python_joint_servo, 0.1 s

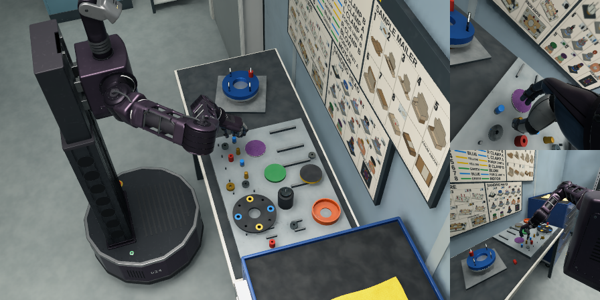R joints 106 56 -133 138 -147 70 -72, 412 -183 97, 0 1 -100, 99 -15 0, 35, tips 12 15 105, 20 63 106, 5 63 105, -8 34 55, -18 32 50. Torso joints 591. Base. Camera 129 -1400 1577, 12 61 -78, 96 -28 -7
arm.servo_j([1.848, 0.971, -2.325, 2.411, -2.562, 1.221, -1.259])
arm.gripper.move(0.035)
arm.move_thumb(0.012, 0.015, 0.105)
arm.move_index(0.020, 0.063, 0.106)
arm.move_middle(0.005, 0.063, 0.105)
arm.move_ring(-0.008, 0.034, 0.055)
arm.move_little(-0.018, 0.032, 0.050)
torso.move(0.591)
base.move(0.000, 0.000, 0.000)

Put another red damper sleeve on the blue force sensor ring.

arm.servo_j([1.765, 1.143, -2.274, 2.444, -2.629, 1.216, -1.377])
arm.gripper.move(0.036)
arm.move_index(0.020, 0.064, 0.106)
arm.move_ring(-0.008, 0.033, 0.055)
